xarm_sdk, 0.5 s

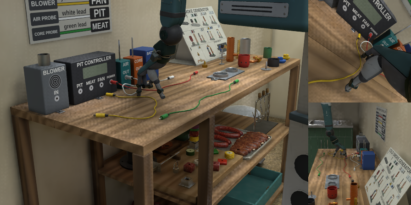R 536 111 818, -12 -4 -99, 97 21 -12, 71, tips 15 -12 123, 15 104 124, 6 43 74. Base. Camera -511 832 1192, 78 -55 -30, -58 -81 -2
arm.set_servo_cartesian([536.3, 110.9, 818.5, -173.0, 0.6, 102.4])
arm.set_gripper_position(629)
arm.move_thumb(15.3, -12.2, 123.0)
arm.move_index(15.5, 104.4, 124.2)
arm.move_middle(6.3, 43.3, 74.3)
base.move(0.0, 0.0, 0.0)

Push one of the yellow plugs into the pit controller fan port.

arm.set_servo_cartesian([509.7, 152.9, 818.4, -172.8, -0.1, 107.3])
arm.set_gripper_position(627)
arm.move_thumb(15.4, -12.3, 123.2)
arm.move_index(15.4, 106.6, 123.1)
arm.move_middle(6.4, 43.5, 73.8)
